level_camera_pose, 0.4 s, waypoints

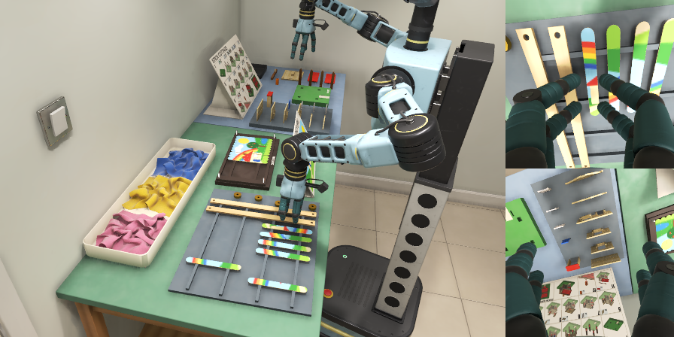R 218 477 1572, 0 100 0, -48 0 -88, 112, tips 19 -66 131, 19 66 131, -19 66 131, -19 -66 131. L 126 723 850, -1 100 -1, -29 -1 -96, 19, tips 19 17 131, 19 -17 131, -19 -17 131, -19 17 131. Base. Camera 798, 1 56 83, 100 -2 0
R554619643500600500452500412112t500500500i500500500m500500500r500500500 L532681463499600499471499404019t500500500i500500500m500500500r500500500 B500500500

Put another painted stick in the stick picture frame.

L534681460500600500482500402018
